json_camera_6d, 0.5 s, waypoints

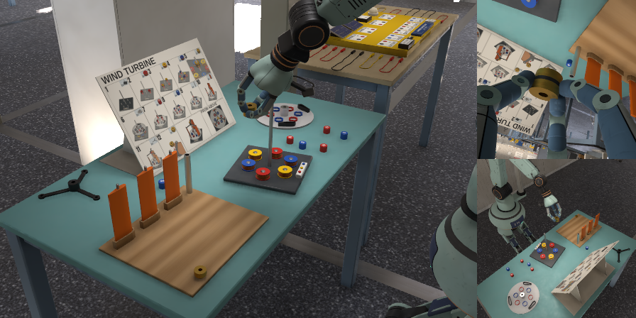R 23 -117 1118, -45 57 69, -57 40 -71, 19, tips 0 -34 151, 11 4 148, -5 4 146. Base. Camera 713, 0 -86 -50
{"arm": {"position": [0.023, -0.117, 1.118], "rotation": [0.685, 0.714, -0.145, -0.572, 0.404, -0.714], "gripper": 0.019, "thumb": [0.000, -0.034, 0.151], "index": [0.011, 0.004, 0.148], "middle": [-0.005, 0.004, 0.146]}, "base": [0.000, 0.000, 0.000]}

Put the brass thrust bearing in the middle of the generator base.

{"arm": {"position": [0.075, -0.181, 1.201], "rotation": [0.672, 0.722, -0.164, -0.602, 0.405, -0.688], "gripper": 0.004, "thumb": [0.000, -0.023, 0.149], "index": [0.007, -0.004, 0.143], "middle": [-0.002, -0.003, 0.144]}, "base": [0.000, 0.000, 0.000]}
